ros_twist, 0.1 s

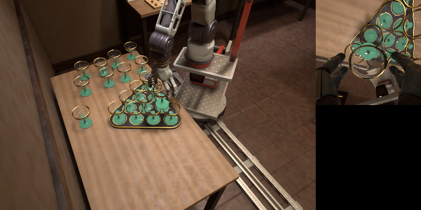R 694 -72 205, 0 0 -100, -40 -92 0, 104, tips 18 -60 147, 18 60 147, -18 60 147, -18 -60 147. Base. Camera 1377 217 927, -61 -28 -75, -39 92 -2

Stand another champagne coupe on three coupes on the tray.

twist: {linear: {x: 0.027, y: -0.055, z: 0.129}, angular: {x: 0.00, y: 0.00, z: -0.17}}
gripper: {position: 0.105}
thumb: {thumb_x: 0.000, thumb_y: 0.000, thumb_z: 0.000}
index: {index_x: 0.000, index_y: 0.000, index_z: 0.000}
middle: {middle_x: 0.000, middle_y: 0.000, middle_z: 0.000}
ring: {ring_x: 0.000, ring_y: 0.000, ring_z: 0.000}
cmd_vel: {linear: {x: 0.000, y: 0.000}, angular: {z: 0.00}}
